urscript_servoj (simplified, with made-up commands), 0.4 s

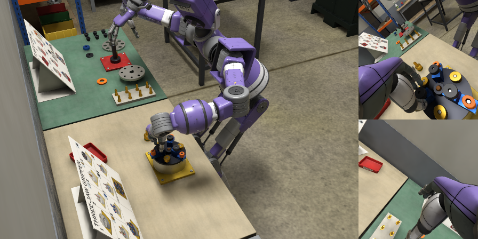R joints 132 48 -51 125 -94 115 -109, 422 -156 331, 0 0 -100, 100 0 0, 96, tips 15 -12 123, 21 106 124, 4 106 125, -13 107 122. L joints 135 68 -106 77 133 -86 -90, 483 355 123, 1 0 -100, 10 99 0, 31, tips 15 -24 124, 24 -70 125, 6 -70 125, -10 -40 66. Torso joints 359. Base. Camera 888 1447 1211, -32 -70 -64, -90 43 -2
right: servoj([2.3061, 0.8333, -0.8972, 2.1855, -1.6451, 2.0056, -1.9098])
right: rq_move(0)
right: set_thumb([0.015, -0.012, 0.123])
right: set_index([0.021, 0.106, 0.124])
right: set_middle([0.004, 0.106, 0.125])
right: set_ring([-0.013, 0.107, 0.122])
left: servoj([2.3554, 1.1892, -1.8557, 1.3524, 2.3173, -1.5024, -1.5657])
left: rq_move(173)
left: set_thumb([0.015, -0.024, 0.124])
left: set_index([0.024, -0.070, 0.125])
left: set_middle([0.006, -0.070, 0.125])
left: set_ring([-0.010, -0.040, 0.066])
set_torso([0.359])
set_base([0.000, 0.000, 0.0000])

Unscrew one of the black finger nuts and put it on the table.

right: servoj([2.3107, 0.8316, -0.8952, 2.1814, -1.6421, 2.0082, -1.9109])
left: servoj([2.3379, 0.8854, -1.9159, 1.1047, 2.2017, -1.9713, -2.3781])
left: set_thumb([0.015, -0.023, 0.124])
left: set_index([0.025, -0.069, 0.125])
left: set_ring([-0.010, -0.040, 0.065])
set_torso([0.358])
set_base([0.000, 0.000, -0.0001])
